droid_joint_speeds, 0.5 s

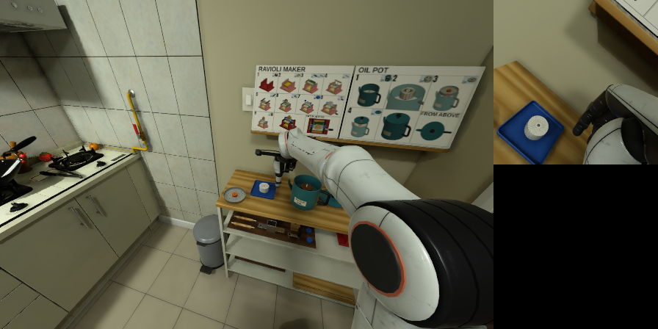R joints -14 9 96 -23 43 7, 688 145 940, 4 0 -100, 100 4 4, 35, tips 21 27 177, 22 106 179, 9 62 105, -14 57 93, -30 56 85. Torso joints 330. Camera 29 174 1419, 83 16 -53, 19 -98 0

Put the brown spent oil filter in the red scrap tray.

[0.42, -0.03, -0.02, 0.39, 0.01, -0.61, 0.74, 0.000, 0.000, 0.000, 0.000, 0.000, 0.000, 0.000, 0.000, 0.000, 0.000, 0.000, 0.000, 0.000, 0.000, 0.000, 0.000]
